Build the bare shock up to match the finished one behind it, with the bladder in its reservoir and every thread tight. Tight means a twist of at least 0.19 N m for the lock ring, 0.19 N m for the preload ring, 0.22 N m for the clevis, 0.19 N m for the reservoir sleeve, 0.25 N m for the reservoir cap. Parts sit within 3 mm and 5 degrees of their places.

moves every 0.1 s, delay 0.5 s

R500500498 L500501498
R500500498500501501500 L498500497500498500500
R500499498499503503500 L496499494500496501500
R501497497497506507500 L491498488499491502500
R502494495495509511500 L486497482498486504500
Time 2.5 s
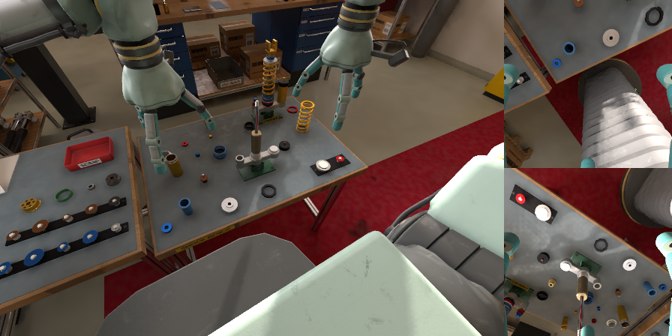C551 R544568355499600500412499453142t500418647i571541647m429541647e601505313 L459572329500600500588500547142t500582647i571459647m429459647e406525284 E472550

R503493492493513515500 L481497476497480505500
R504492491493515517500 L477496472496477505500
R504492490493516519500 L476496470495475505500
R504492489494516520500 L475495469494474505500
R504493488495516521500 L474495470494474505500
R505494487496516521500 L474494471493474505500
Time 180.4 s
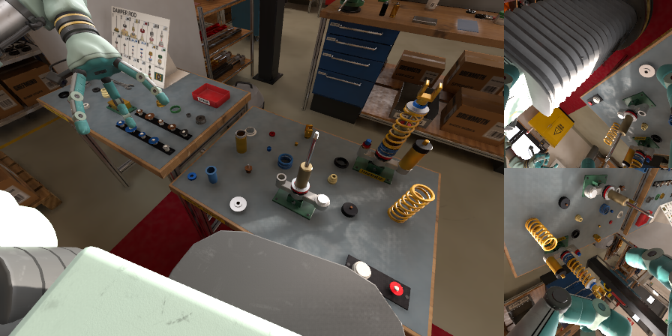C551 R614559273462566565467425557071t500529603i544525646m456526647e623528167 L436565336540574446455567559142t500582647i571459647m429459647e377543310 E519551

B518534582
B518534581
B518532577
B516528569
B514524560
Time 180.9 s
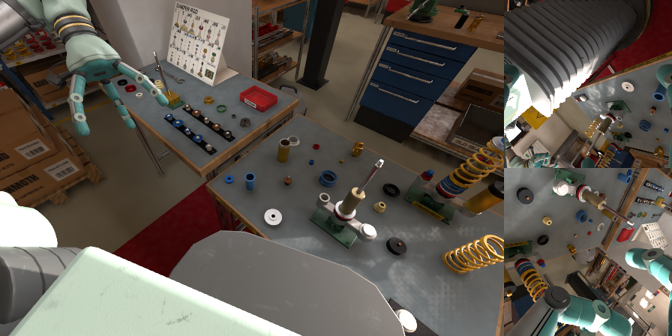C551 R614559273463566565467425557071t500529603i544525646m456526647e624528166 L436566336541574446455568559142t500582647i571459647m429459647e378543309 E519551

B511520548
B508514534
B505508519
hold
hold
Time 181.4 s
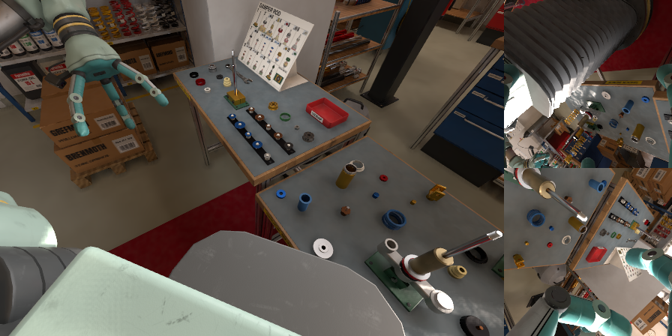C551 R614559273463567565466425557072t500529602i544525646m456526647e624528161 L436566335541574446456568559142t500582647i571459647m429459647e381543309 E519551

hold
hold
hold
hold
hold
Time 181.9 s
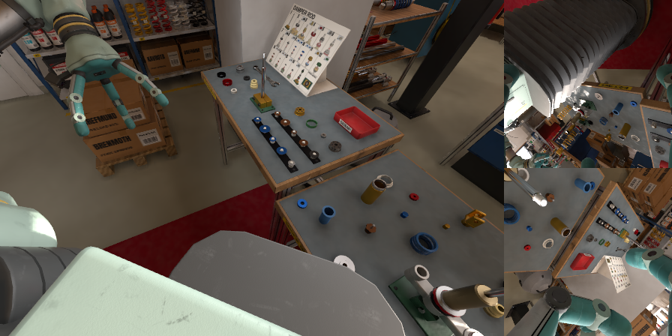C551 R614559273463566565466425557072t500529602i544525646m456526647e624528165 L436566336541574446456568559142t500582647i571459647m429459647e378543309 E519551

hold
hold
E494500
E475499
E446497
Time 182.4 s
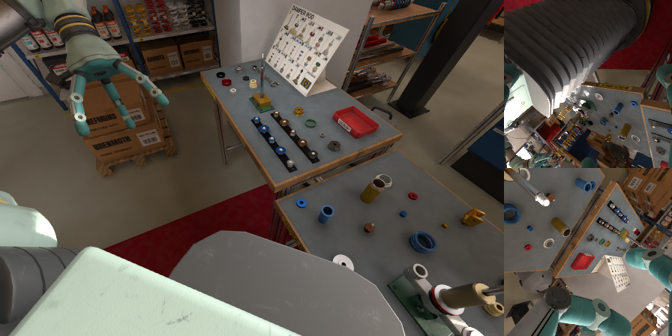C551 R614559273463566565466425557071t500528603i544525646m456526647e624528166 L436566336541574446456568559142t500582647i571459647m429459647e378543309 E519551

E412495
E381494
E356493
E340492
E334491
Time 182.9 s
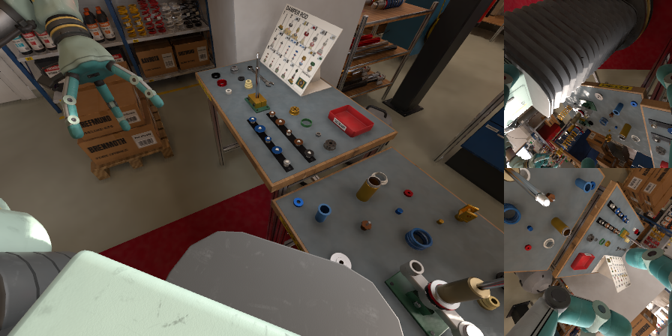C551 R611559281458566562462425555071t500529603i544525646m456526647e628528175 L428566331544574449451568555142t500582647i571459647m429459647e372543300 E515551

E338491
E352492
E375494
E405495
E441497
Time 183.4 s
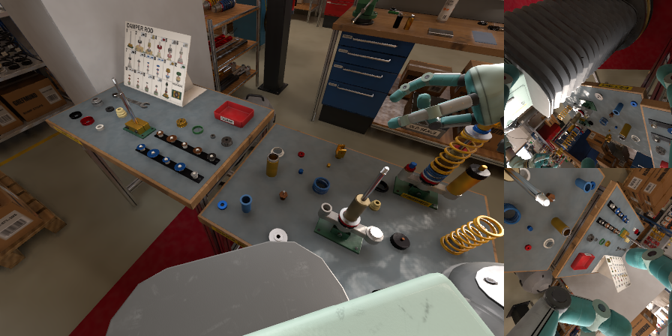C549 R552560341428566520436425518072t500529602i544525646m456526647e633529270 L380567262567574490427568511142t500582647i571459647m429459647e357544202 E475549

hold
hold
hold
hold
hold
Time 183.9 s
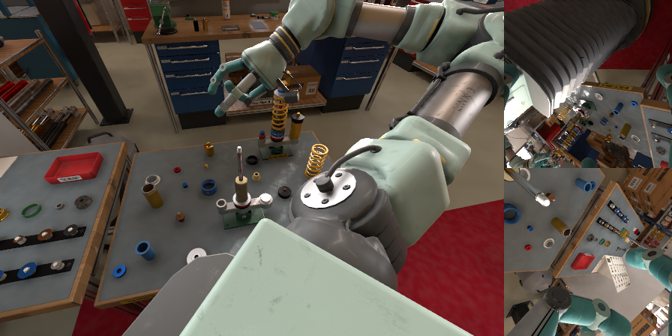C547 R481561351429566477437425479071t500529603i544525646m456526647e587530339 L383568190561574529433568468142t500582647i571459647m429459647e397545127 E441547

hold
R497506503
R491512507
R481524513500501500500
R472536518500502500500
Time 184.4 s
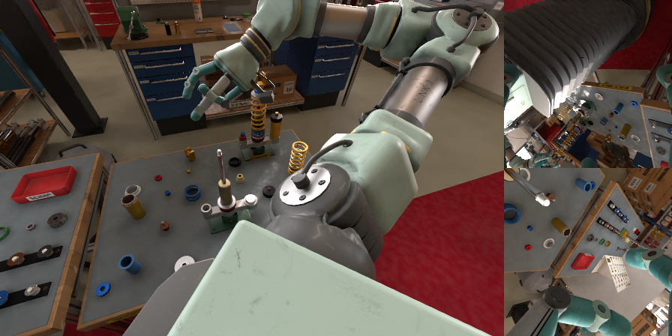C547 R472561350431566472439425475071t500529603i544525646m456526647e580530344 L386568182559574533436568464142t500582647i571459647m429459647e404545120 E437547

R463546523500503500500
R458552526500503500500
R455555525500504500500
R454555523500504500500
R453555519500505500500
R452555516501505501500
